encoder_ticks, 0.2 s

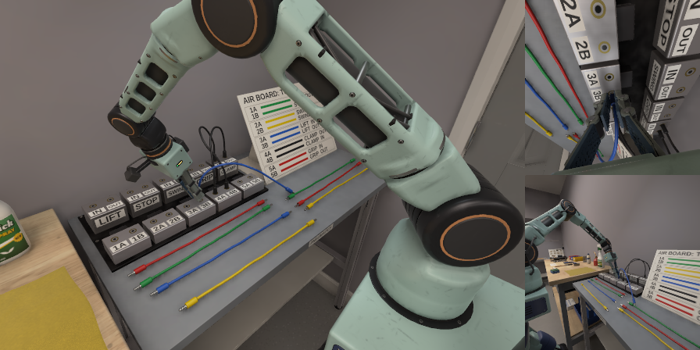R joints -32 46 -25 88 -10 55 108, 570 19 73, 1 -45 -89, 100 3 0, 11. Torso joints 369. Base. Camera 42 395 518, 53 -67 -52, -77 -64 4
1681,2576,1760,3051,1932,2670,3278,11,369,0,0,2048

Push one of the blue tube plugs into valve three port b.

1683,2589,1762,3052,1935,2660,3280,0,369,0,0,2048
